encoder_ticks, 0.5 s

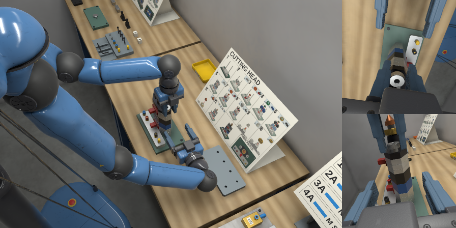R joints 44 15 52 81 -109 -115, 461 -295 144, 38 92 -1, 92 -38 0, 76. L joints -48 45 53 0 -98 -64, 484 -234 201, 0 0 -100, -92 38 0, 28. Torso joints 832. Base. Camera -50 -724 1105, 46 41 -79, 67 -74 0
2549,2222,2637,2964,803,745,76,1500,2564,2647,2047,934,1316,28,832,0,0,2048

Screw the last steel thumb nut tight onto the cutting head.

2553,2224,2632,2963,799,742,76,1521,2531,2711,2046,902,1294,28,832,-1,0,2048
